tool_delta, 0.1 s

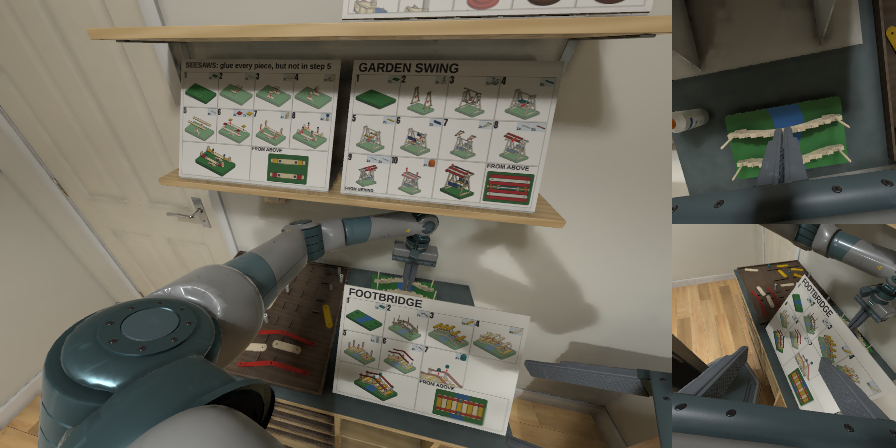R 270 404 122, -53 71 47, 66 0 75, 113. L 238 655 534, -2 100 -9, -97 0 25, 3. Base. Head 42 36. Camera 747, 0 59 81, 100 0 0

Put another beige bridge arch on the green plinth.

R500500500500500500500 L499499502500500500497 B500500500
